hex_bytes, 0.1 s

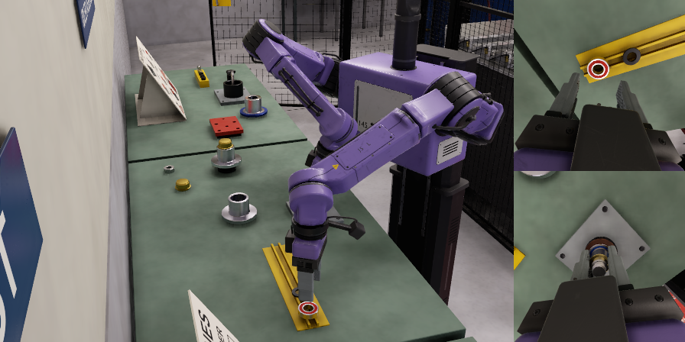R 124 700 1277, -28 95 12, 38 0 92, 27. L 80 684 872, 0 100 0, 30 0 95, 58. Base. Camera 766, -2 44 90, 100 4 0

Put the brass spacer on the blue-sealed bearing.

80A80980380080080086180080080080080080062B800800800
